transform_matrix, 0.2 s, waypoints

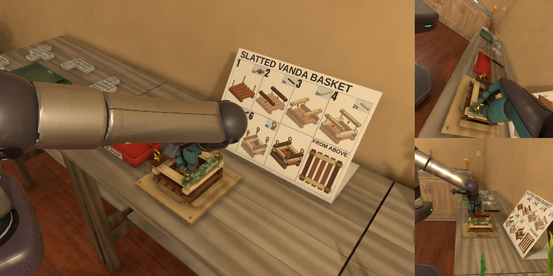R 490 -105 123, 1 5 -100, 1 100 5, 0, tips 13 43 123, 23 54 124, 7 57 125, -10 43 56, -22 41 51. Base. Camera 189 -617 672, 46 65 -61, 81 -58 -1
matrix: -1.000 0.008 0.008 0.490 0.008 0.999 0.054 -0.105 -0.007 0.054 -0.999 0.123; gripper: 0.000; thumb: 0.013 0.043 0.123; index: 0.023 0.054 0.124; middle: 0.007 0.057 0.125; ring: -0.010 0.043 0.056; little: -0.022 0.041 0.051
base: 0.000 0.000 0.000

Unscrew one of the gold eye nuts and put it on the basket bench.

matrix: -0.998 -0.056 0.003 0.490 -0.056 0.997 0.055 -0.106 -0.006 0.054 -0.999 0.126; thumb: 0.015 0.049 0.121; index: 0.022 0.053 0.123; middle: 0.006 0.049 0.120; little: -0.021 0.041 0.052
